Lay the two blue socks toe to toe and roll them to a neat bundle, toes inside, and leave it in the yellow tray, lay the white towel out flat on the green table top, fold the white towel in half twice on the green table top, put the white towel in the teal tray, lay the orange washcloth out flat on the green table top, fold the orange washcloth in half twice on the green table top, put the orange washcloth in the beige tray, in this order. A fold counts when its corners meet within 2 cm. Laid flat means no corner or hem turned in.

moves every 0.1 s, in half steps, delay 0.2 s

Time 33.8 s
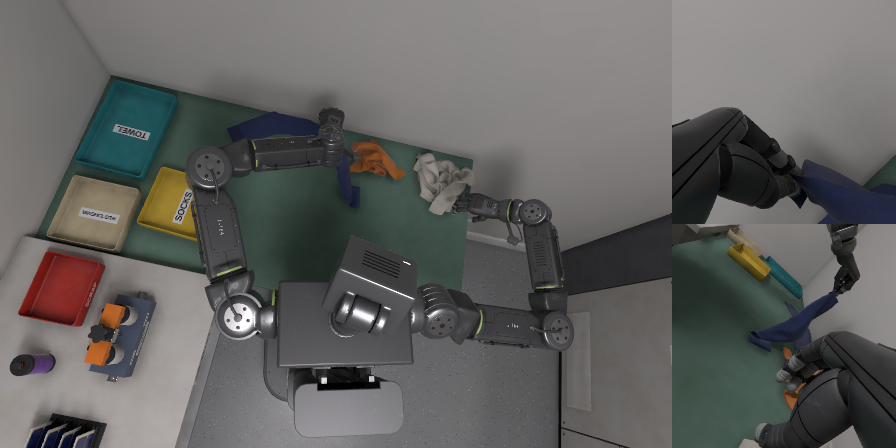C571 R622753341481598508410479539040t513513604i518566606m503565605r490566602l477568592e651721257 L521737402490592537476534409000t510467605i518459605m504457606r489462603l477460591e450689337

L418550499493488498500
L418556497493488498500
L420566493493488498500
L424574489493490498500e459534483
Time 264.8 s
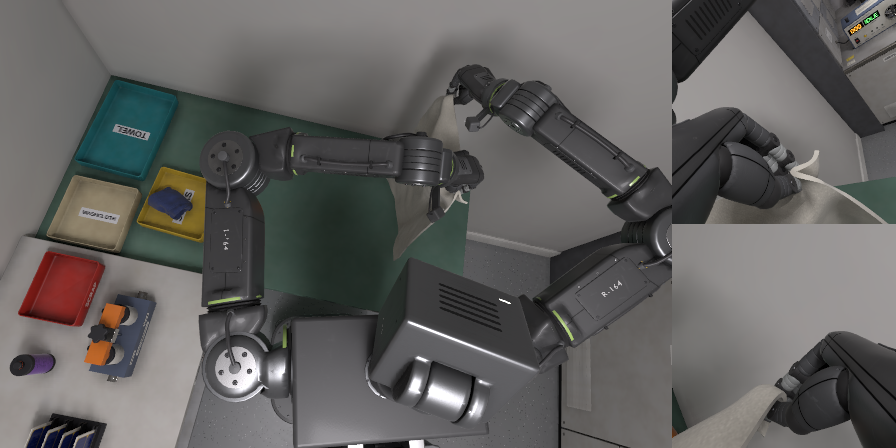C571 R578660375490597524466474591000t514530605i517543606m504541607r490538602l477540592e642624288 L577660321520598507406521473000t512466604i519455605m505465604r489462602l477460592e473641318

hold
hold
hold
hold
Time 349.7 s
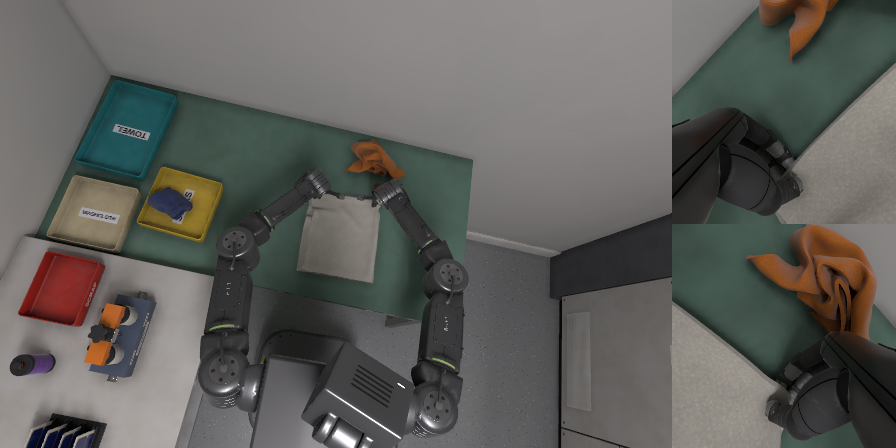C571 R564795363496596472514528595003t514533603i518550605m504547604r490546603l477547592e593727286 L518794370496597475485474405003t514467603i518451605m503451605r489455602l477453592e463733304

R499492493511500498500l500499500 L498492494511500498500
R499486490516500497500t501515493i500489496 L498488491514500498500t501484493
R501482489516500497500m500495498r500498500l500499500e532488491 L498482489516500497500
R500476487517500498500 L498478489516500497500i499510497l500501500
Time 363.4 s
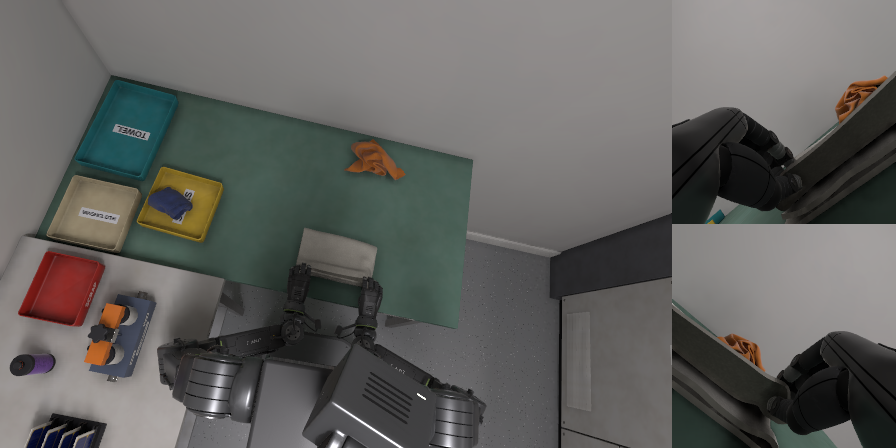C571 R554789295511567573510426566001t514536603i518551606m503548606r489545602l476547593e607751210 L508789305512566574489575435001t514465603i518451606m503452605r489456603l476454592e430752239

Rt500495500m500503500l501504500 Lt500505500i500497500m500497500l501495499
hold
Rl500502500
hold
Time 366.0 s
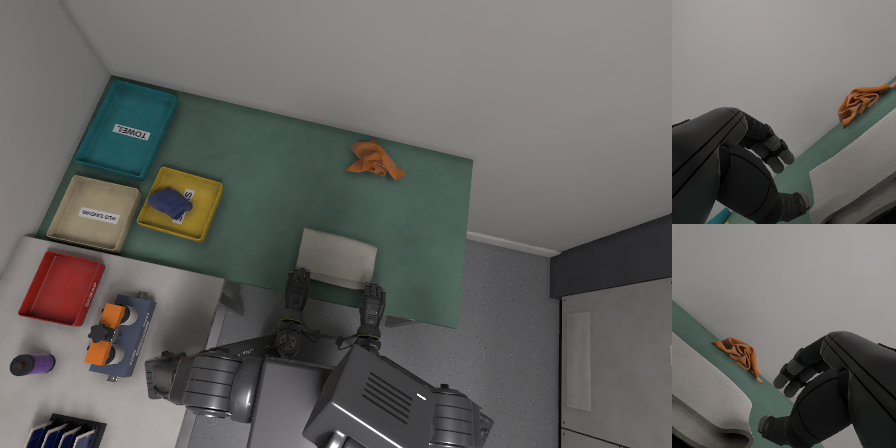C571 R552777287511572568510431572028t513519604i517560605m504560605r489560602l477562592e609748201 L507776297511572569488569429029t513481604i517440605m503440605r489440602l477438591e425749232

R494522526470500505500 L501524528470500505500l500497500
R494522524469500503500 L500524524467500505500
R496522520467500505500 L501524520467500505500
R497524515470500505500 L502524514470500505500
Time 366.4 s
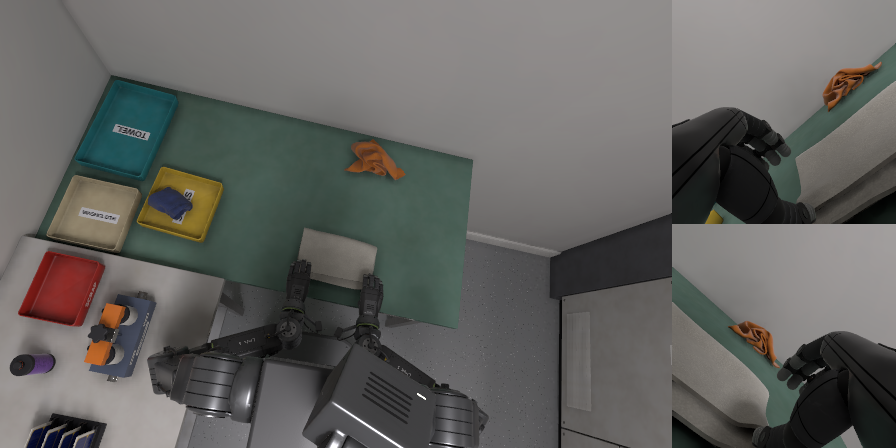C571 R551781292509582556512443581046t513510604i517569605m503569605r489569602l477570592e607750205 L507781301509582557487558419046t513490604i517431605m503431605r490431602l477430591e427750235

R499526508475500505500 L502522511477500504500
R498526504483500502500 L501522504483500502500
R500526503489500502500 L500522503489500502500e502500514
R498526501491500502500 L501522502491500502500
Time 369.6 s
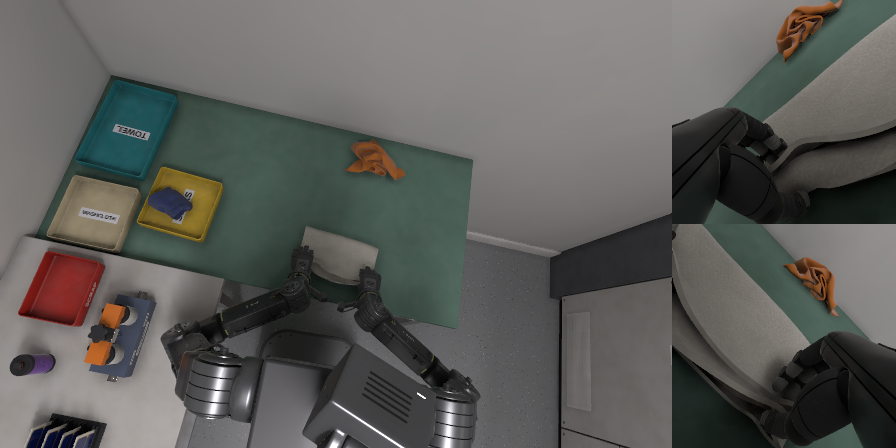C571 R551792297502599510515489598019t513524604i517555605m504557605r489552603l477553592e604752219 L508790311503598519484520403029t513480604i517440605m504438605r490441602l477440592e433751249

hold
Lt501500500r500502500e495492515
L502500499m500501500l500501500e482476547
Le474458580
Lt500499500e473444600
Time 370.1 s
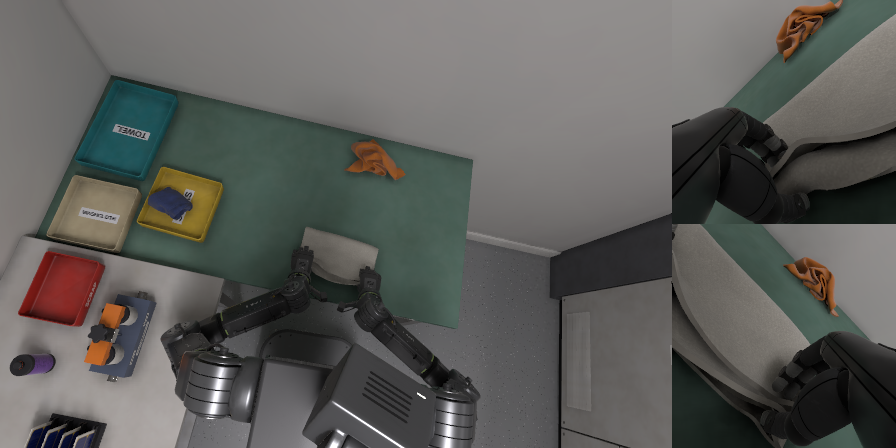C571 R551791297502599510515489598019t513524604i517555605m504557605r489551602l477553592e604752219 L508790311503598519484520403028t512481604i518441605m504440605r490445602l477444592e433751249

Le476436607
Le485430608
Le495426607
L496498498497500500500e505422604
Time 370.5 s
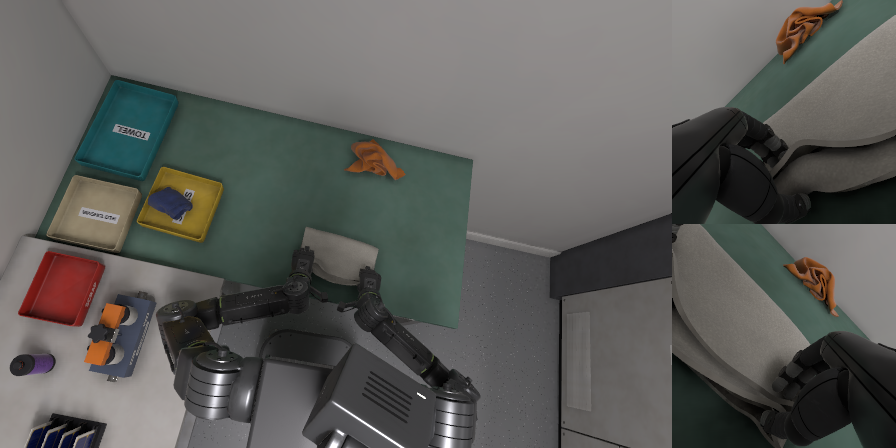C571 R551792297502599510515489598019t513524604i517555605m504557605r489551602l477553592e604752219 L509790311503598520484520403029t513482604i517441605m504440605r490445602l477444592e429744263

Le515420600
Lm500501500e525418597
Le537416592
Le547412589
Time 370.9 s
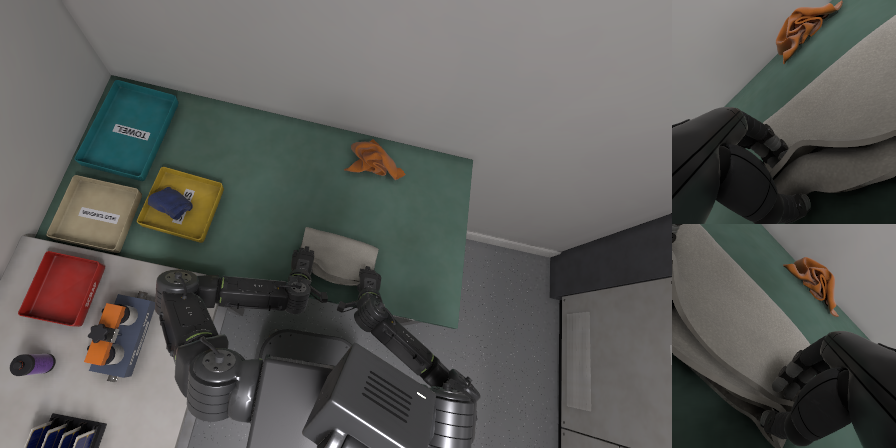C571 R551792297502599511515489598019t513524604i517555605m504557605r489551602l477553592e604752219 L509790311503598520484520403029t512482604i517441605m504440605r490445602l477444592e430732279

R502498499496500501500 L497496500491500502500i500501500r500501500e541420573
R500498500491500502500 L497494503481500506500
R501496502486500502500 L498490504471500506500
R500494503484500503500 L500490506466500506500l500501500e507452526
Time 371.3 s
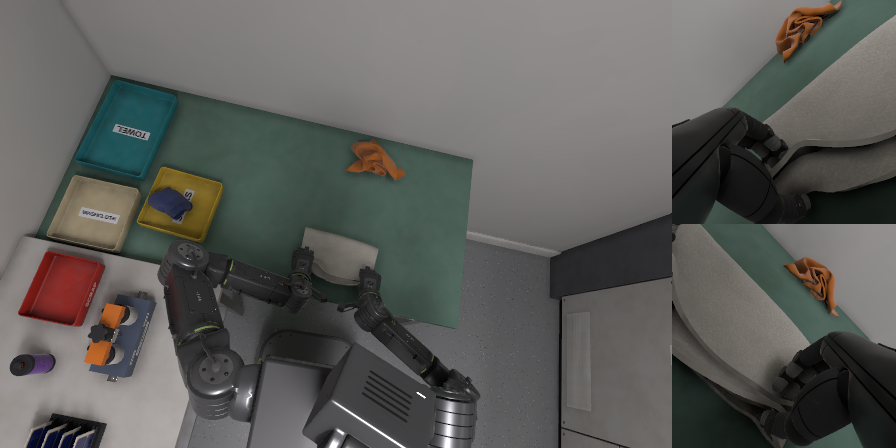C571 R551792297502599510515490598019t513524604i517555605m504557605r489551602l477553592e604752219 L509790311503598519484519403029t512482604i517441605m504441605r490446602l477444592e436719293

R500494503483500502500e485506513 L500490506466500506500
R498494504484500503500e461516494 L501490504466500506500
R491488508484498503500e406536462 L501488504466500506500
R494492505484500503500e346548432 L503488503464500504500i500501500
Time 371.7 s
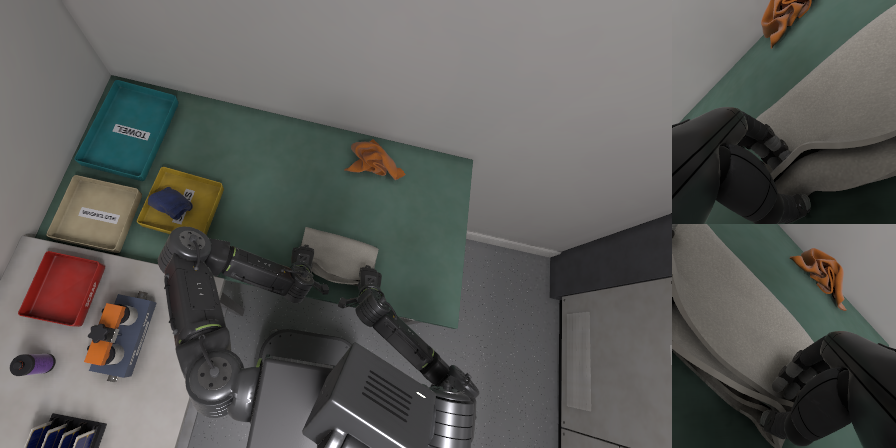C571 R551791297500600502515498599019t513524604i517555605m504557605r489551602l477553592e603753221 L508789312500600502484502401028t512482604i518441605m504441605r490446602l477445592e437712298

R503498497486502502500m500499501e346540432 L501490502471500504500r500501500
R509506492
Rl500499500 Lt500499500m500501500
Ri500499500r500499500
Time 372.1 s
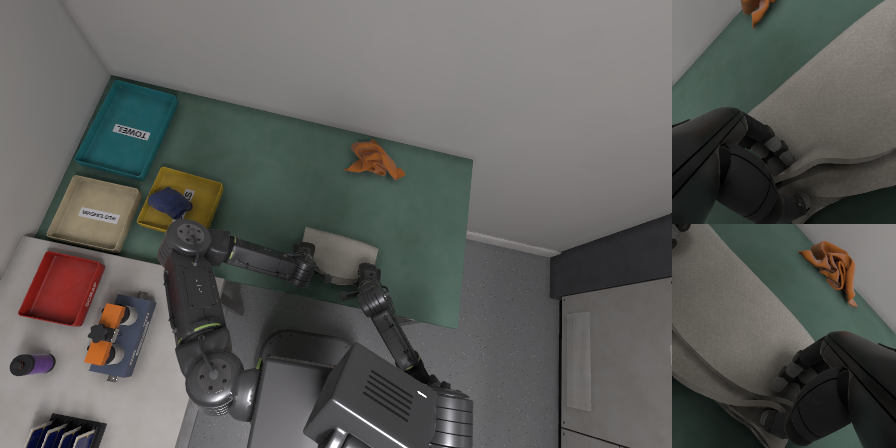C571 R550789298498600493514507599019t513524604i517555605m504556605r489551602l477553592e585759214 L508788312497599484484483403027t513481604i517442605m504441605r490446602l477445592e438707300

hold
Lt500499500i500501500l500501500
hold
Lr499501500
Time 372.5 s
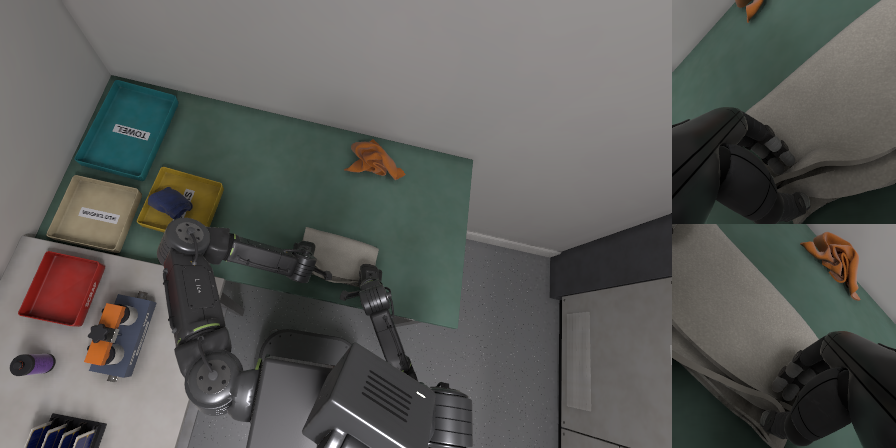C571 R551790297498600491515509598018t513524604i517555605m504556606r489550602l477552592e579760211 L509788312496598480484480403026t513480604i517442605m504442605r490447602l477445592e438706300

Rm500499500
L499498493t500502500i500497500m500497500r500496500l500495501
Rl500499500 L498498489t500506500i500493500m500493500r500490500l500489501
Rt500501500 L498498486t500508500i500491500m500492500r500489500l500488500
L498498489i500493500m500494500r500489500l500490499
L498498491l500494499
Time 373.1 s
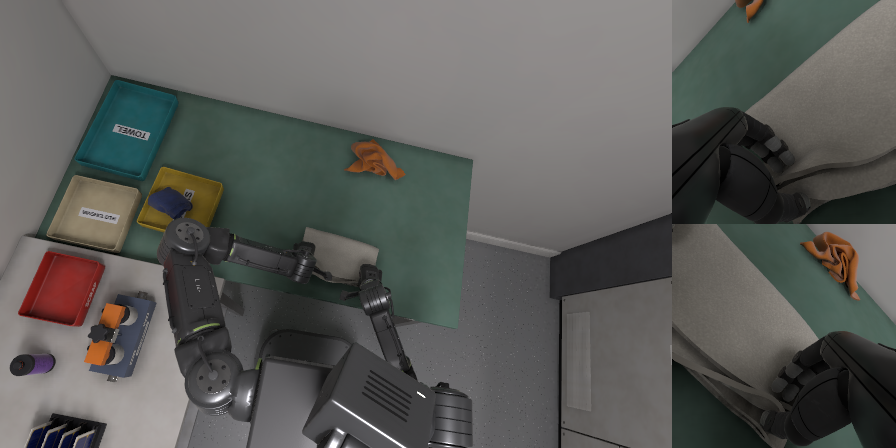C571 R551790297498600491515509598018t513524604i517555605m504555606r489550602l477552592e579760211 L508788311497598480484480403030t513482604i517440605m504439605r489444602l477441593e438706300

Rr500499500
Ri500499500
hold
hold
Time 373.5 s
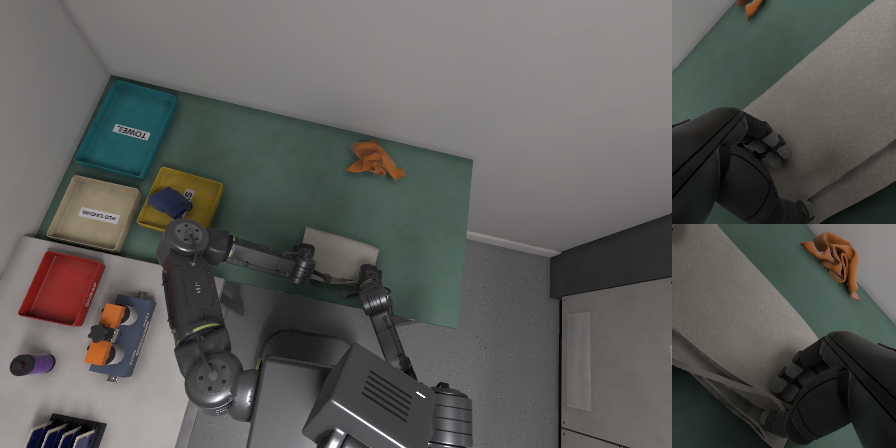C571 R551790297499600491515509598017t513525604i517555605m504555606r489549602l477551592e579760211 L508788310497598480484480403042t513488604i518433605m504433605r489433602l477431592e437706300

L502496490511500498500
L504492483523500496500
Rt500501500 L507488478533500495500e505518496
L506486476533500495500
Rm500499500 L506490482526500496500
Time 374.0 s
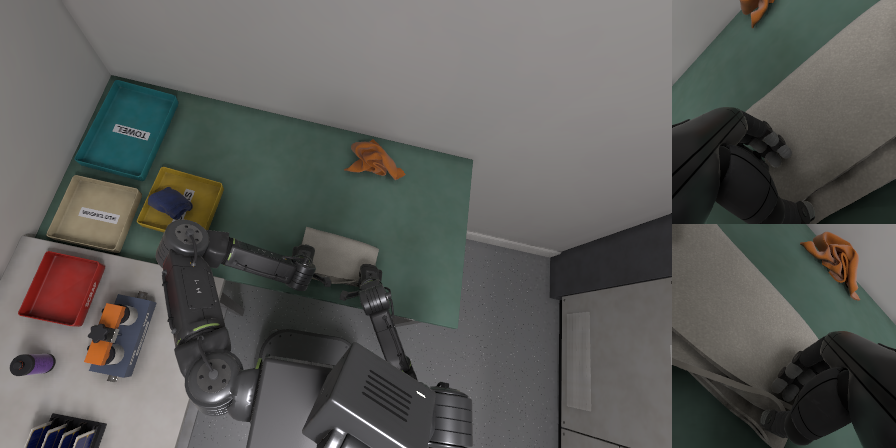C571 R551790297499600491515509598017t513525604i517554605m504555606r489549602l477551592e579760211 L508787309498599487484487402042t513488604i518433605m504433605r489433602l477431592e437707300

Rl500499500 L504494489
hold
Ri500499500r500499500
hold
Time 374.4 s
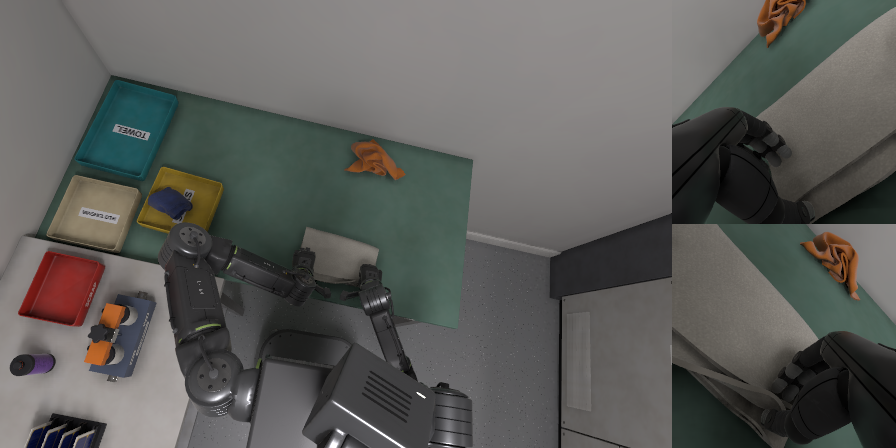C571 R551790297499600491515509598016t513526604i517554605m504555606r489549602l477550592e579760211 L509785307499600500483500401042t513488604i518433605m504433605r489433602l477431592e438710299

hold
Rt500501500 Le495510494
Le484526482
Rm500499500 Le475544468
Le470554459
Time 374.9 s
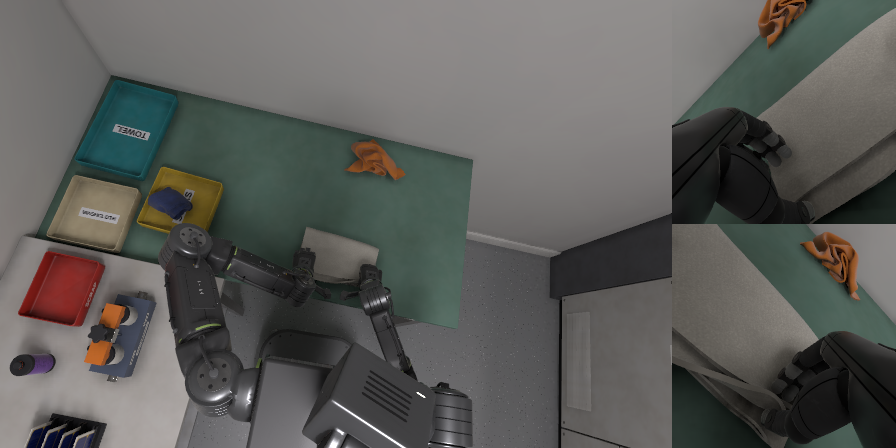C571 R551790297499600491515509598015t513526604i517553605m504554606r489548602l477550592e579760211 L509785307500600501483501401042t513488604i518433605m504433605r489433602l477431592e438710299

Ri500499500l500499500 Le476546463
hold
Rr500499500
Rt500501500m500499500
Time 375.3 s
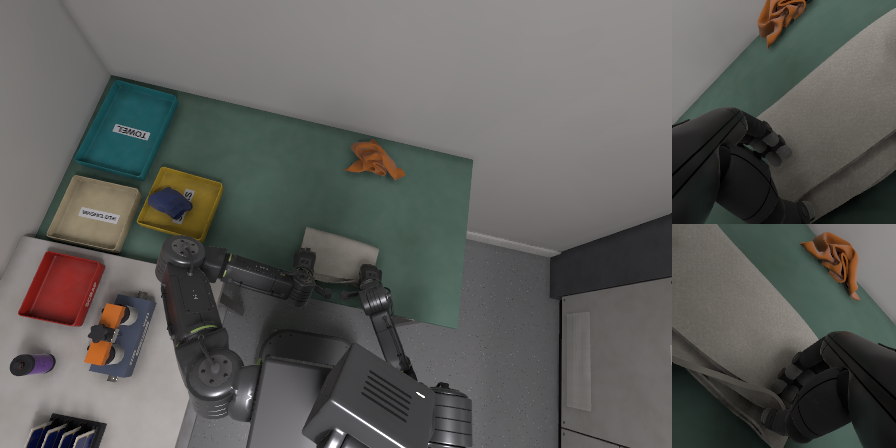C571 R551790297499600491515509598015t513526604i517553605m504554606r489548602l477549592e579760211 L509785307499600500483500401042t513488604i518433605m504433605r489433602l477431592e434717294

hold
hold
Ri500499500 L499500496505504493500
Rt499501500m500498500l500499500 L499502493510508487500
L498502491514512483500
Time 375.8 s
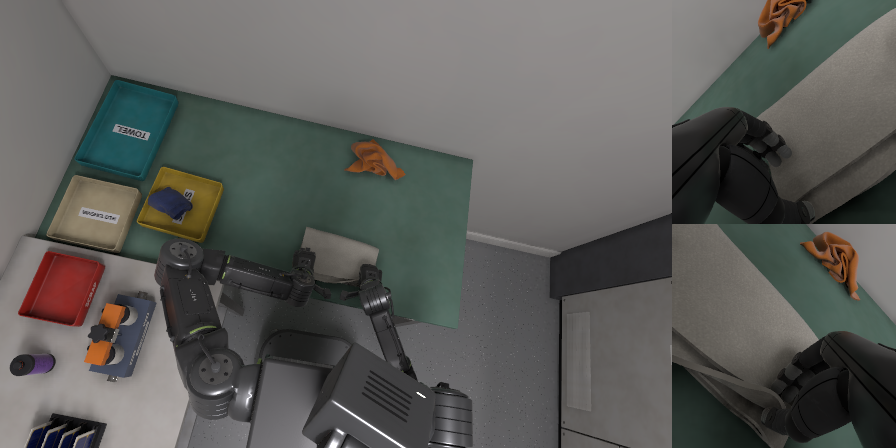C571 R551790297499600491515509598014t513527605i517553605m504554606r489547602l477549592e579760211 L509785307500600501483501401042t513488604i518433605m504433605r489433602l477431592e433719292

Rt500502500r500499500 L497504490514514483500
Ri500499500m500499499l500499500 L496502493511510488500
Rm500499499 L498502494506506492500
Ri500498500r500499500 L500500497
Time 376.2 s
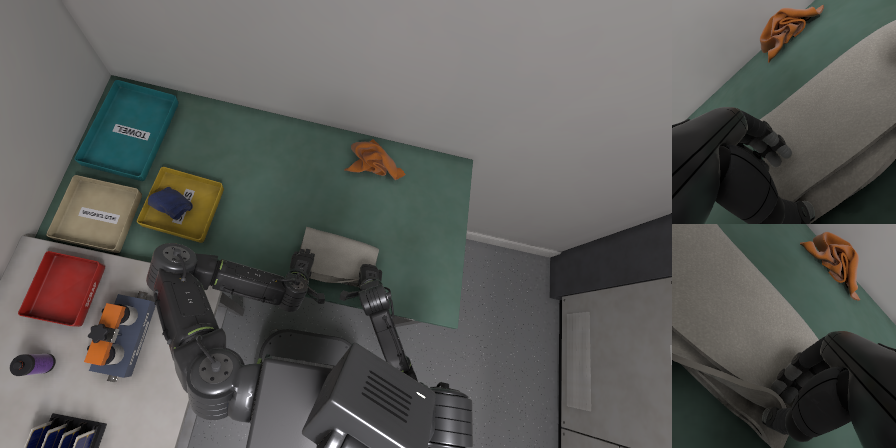C571 R551790297499600491515509598012t513527605i517552606m504552606r489547602l477548592e579760211 L509786306508599507478509403042t513488604i518433605m504433605r489433602l477431592e429719289

Rt500501500m500499500
hold
Rt500502499m500499500r500499500l500499500
Rm500499500
Le490522477
Rt500501500 Le481548450
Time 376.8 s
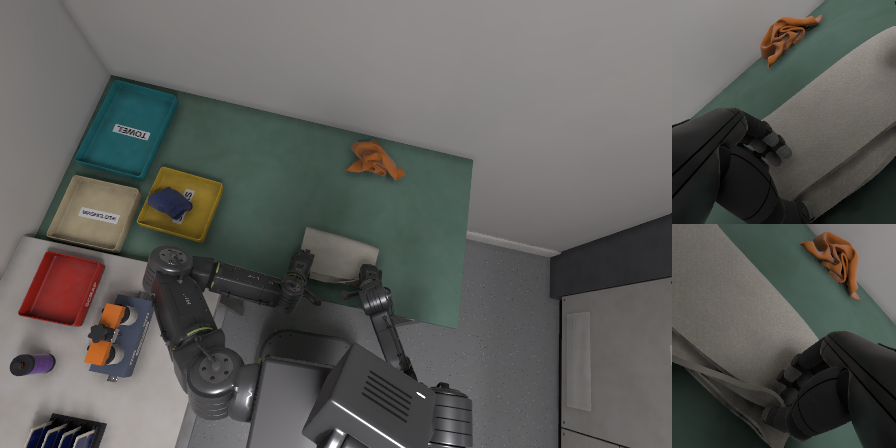C571 R551790297499600491515509598010t513528605i517551606m504551605r489546602l477547592e579760211 L509786306511599509476511404042t513488604i518433605m504433605r489433602l477431592e427720288

Le477566427
Le479572418
Le487574411
Le494572407
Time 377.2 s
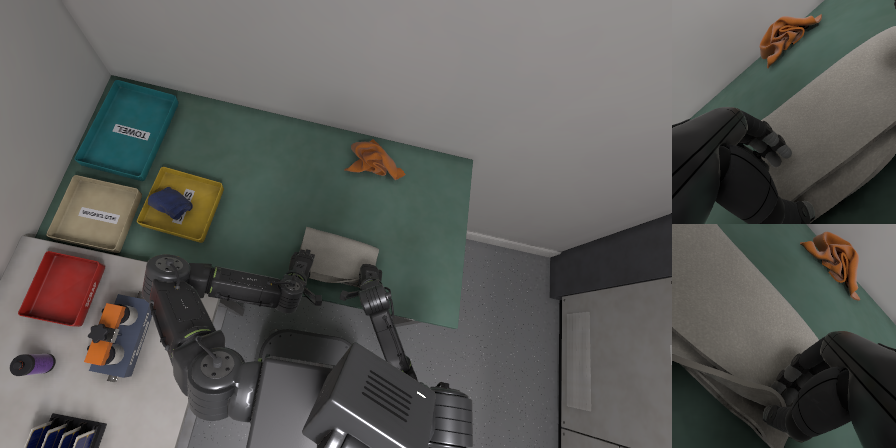C571 R551790297498600491515509598009t513529604i517551606m504550605r489545602l477546592e579760211 L509786306511599508476511403042t513488604i518433605m504433605r489433602l477431592e425725282

Le503572402
L499500498e512570397
Le522570394
L499500498e534568389
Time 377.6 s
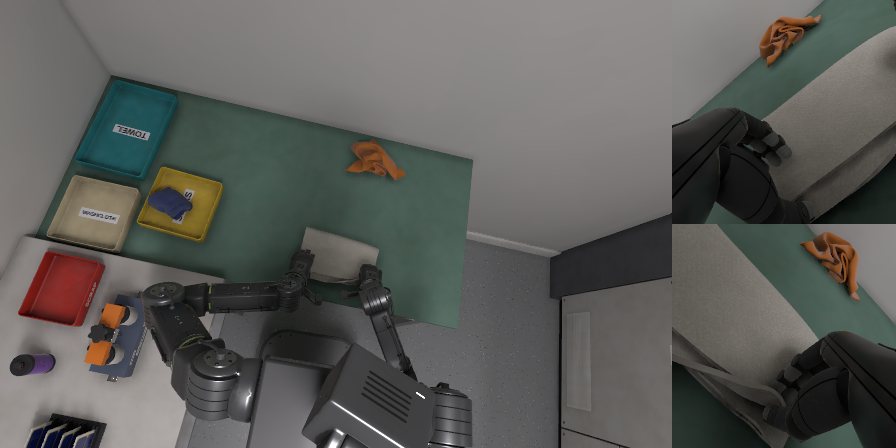C571 R551790297498600491515509598009t513529604i517551606m504550605r489545602l477546592e579760211 L509786306511599508476511404042t513488604i518433605m504433605r489433602l477431592e423737268

Le542564390
L497500500e538546415
hold
L499500498
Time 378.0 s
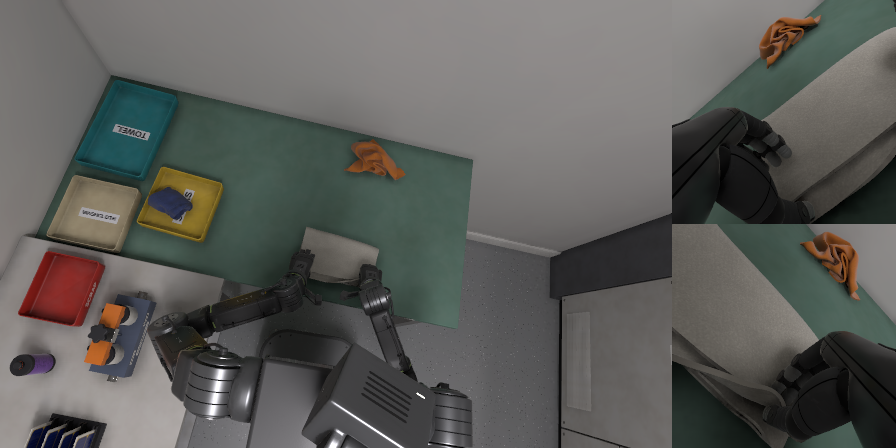C571 R551790297498600491515509598009t513529604i517551606m504550605r489545602l477546592e579760211 L509786306511599508476511404042t513488604i518433605m504433605r489433602l477431592e427747252

hold
hold
hold
L501502489514498498500
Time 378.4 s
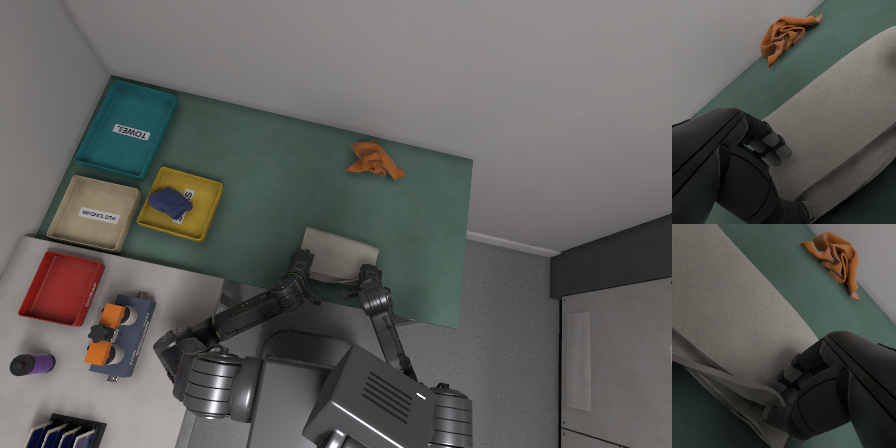C571 R551790297499600491515509598009t513529604i517551606m504550605r489545602l477546592e579760211 L509786306511599509476511403042t513488604i518433605m504433605r489433602l477431592e430751245

L501504480529496496500
L502506475540494495500
L502506475544492493500
L502508477546492495500
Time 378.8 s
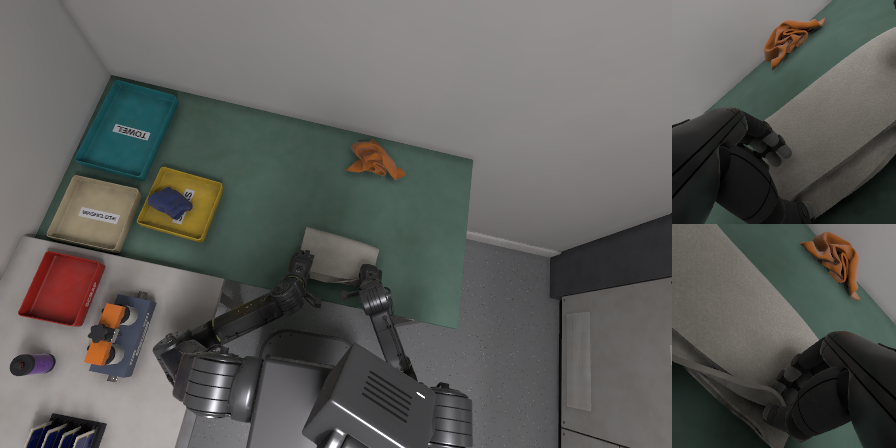C571 R551790297498600491515509598009t513529604i517551606m504550605r489545602l477546592e579760211 L509786305512598515477517404043t513488604i518433605m504433605r489433602l477431592e430751242

L503510482546494495500
L504512486536496496500
L502514490527498498500
L502514496518498500500
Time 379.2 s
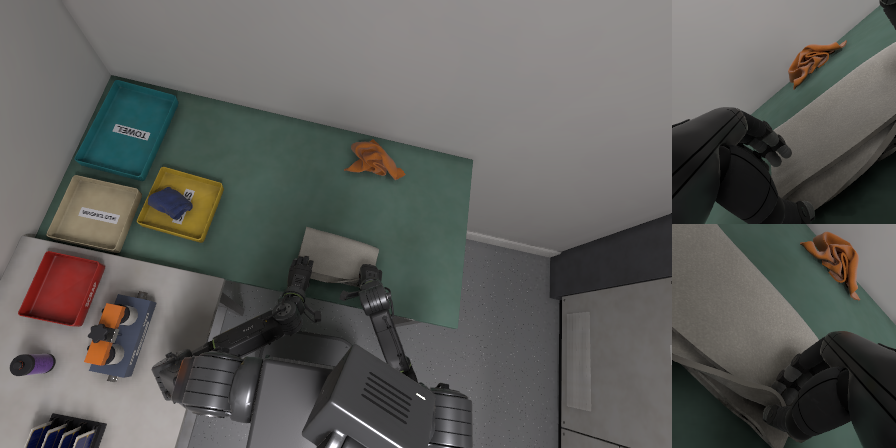C571 R551790297499600491515509598009t513529604i517551606m504550605r489545602l477546592e579760211 L509787303514591538482540410043t513488604i518433605m504433605r489433602l477431592e431752231

L500514497516500500500
L502514499513500500500
L500514497513500500500
L499510498
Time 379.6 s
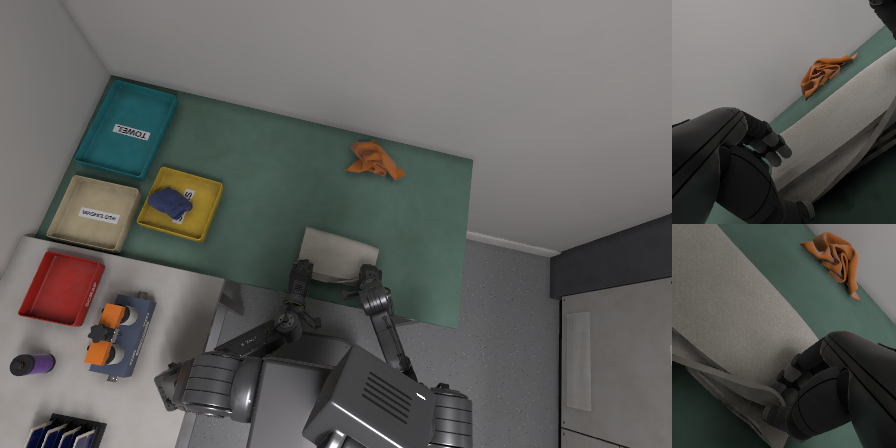C571 R551790297499600491515509598009t513529604i517551606m504550605r489545602l477546592e579760211 L509789302514585550484552416043t513488604i518433605m504433605r489433602l477431592e432753226

L500508500
hold
hold
Lt500502501
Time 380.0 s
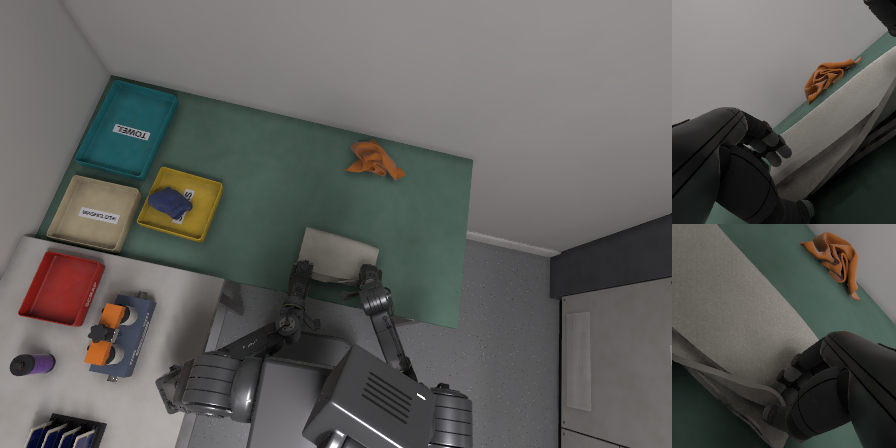C571 R551790297498600491515509598009t513529604i517551606m504550605r489545602l477546592e579760211 L509791302514583555484556419042t513487604i518433605m504433605r489433602l477431592e433753224

Lt500503501
hold
Lt500504500
Lt500505500
L500502506
L499504508t499506500
L501504510
L501504510
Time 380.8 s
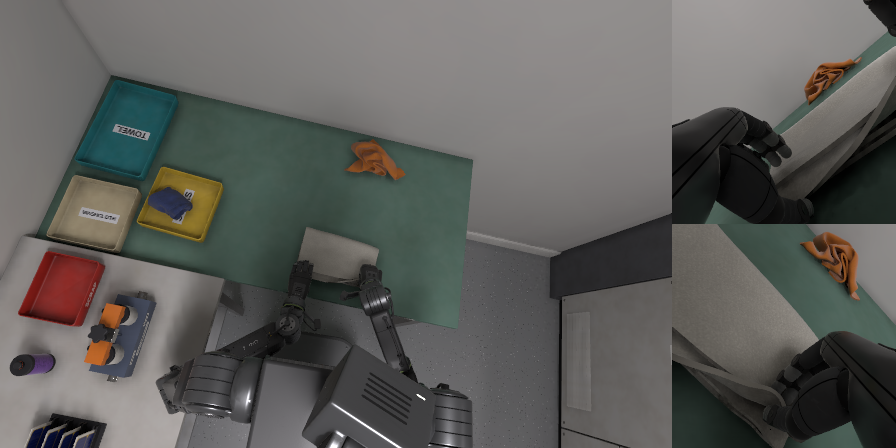C571 R551790297499600491515509598009t513529604i517551606m504550605r489545602l477546592e579760211 L509791302514583555484556419041t513487604i518433605m504433605r489433602l477431592e433753225

L501500510t499505500
L499494511t499505500
L501488510500500500500
L501480510497500500500e495498515
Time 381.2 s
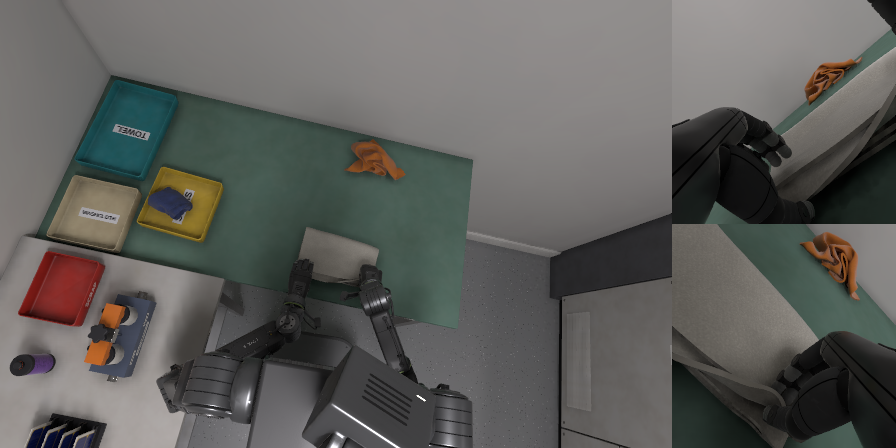C571 R551790297499600491515509598009t513529604i517551606m504550605r489545602l477546592e579760211 L509791304514583554484556419043t513488604i518433605m504433605r489433602l477431592e433753225

L502478511493500501500t499501500
Ri500499499 L502480514491500502500t500497500
L503486516489500502500
L504490517487500503500t501497500
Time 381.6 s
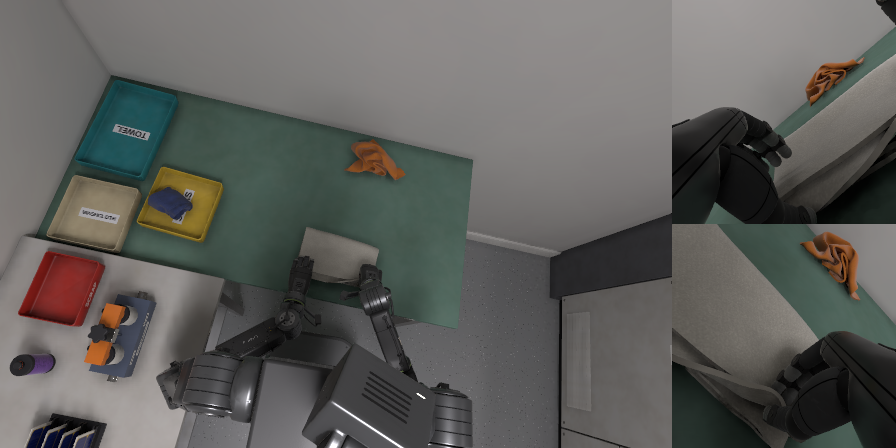C571 R551790297499600491515509598009t513529604i517551606m504550605r489545602l477546592e579760211 L509789305514584553484555418047t512492604i518433605m504433605r489433602l477431592e433753227

L503494516484500503500
L502496514485500505500
L501496510t500499500
hold
